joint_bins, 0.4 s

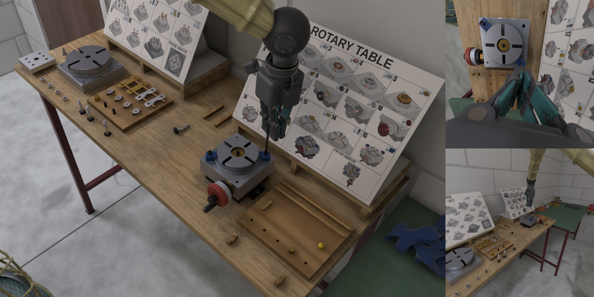R joints 127 1 -46 85 -139 60 -128, 752 -604 1047, 0 0 -100, 95 -32 0, 4. Torso joints 656. Base. Camera 181 -946 1650, 53 45 -71, 65 -76 0

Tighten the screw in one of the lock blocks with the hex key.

128 128 128 129 128 127 127 0 128 128 128 128
